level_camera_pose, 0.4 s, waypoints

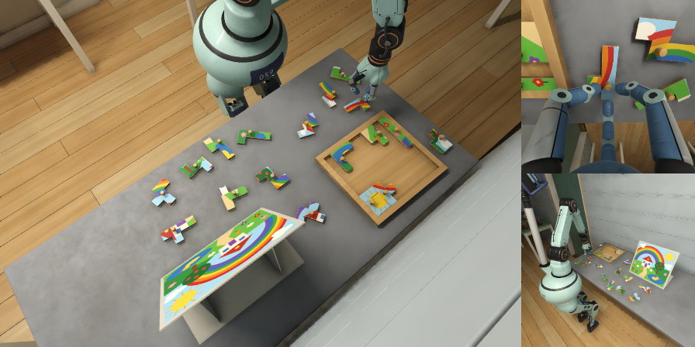R 325 880 699, 0 100 0, -11 0 99, 26, tips 0 -21 147, 18 11 146, -18 10 147. Base. Camera 932, -2 91 42, 100 2 0
R581720425500600500489500599026t500500500i500500500m500500500 B500500500

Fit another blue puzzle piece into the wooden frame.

R581726425501600500489500599026
